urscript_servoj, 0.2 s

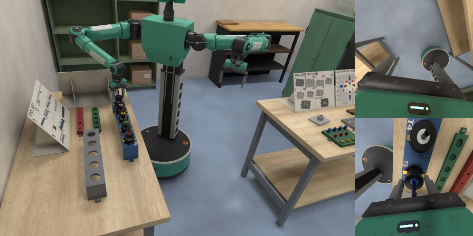R joints 87 41 -109 118 -102 72 -162, 468 -155 156, -1 0 -100, 87 -49 -1, 57. L joints 8 100 4 108 103 -98 18, 437 548 424, 0 0 -100, 0 -100 0, 110. Torso joints 744. Base. Camera 1658 649 960, -79 -25 -56, -36 93 9
servoj([1.5177, 0.7161, -1.9083, 2.0631, -1.7852, 1.2653, -2.8189]) # right
rq_move(124) # right
servoj([0.1399, 1.7417, 0.0701, 1.8816, 1.7988, -1.7159, 0.3223]) # left
rq_move(0) # left
set_torso([0.744])
set_base([0.000, 0.000, 0.0000])

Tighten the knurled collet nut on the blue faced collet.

servoj([1.5169, 0.7152, -1.9083, 2.0630, -1.7862, 1.2653, -2.8150]) # right
set_base([0.000, 0.000, 0.0002])
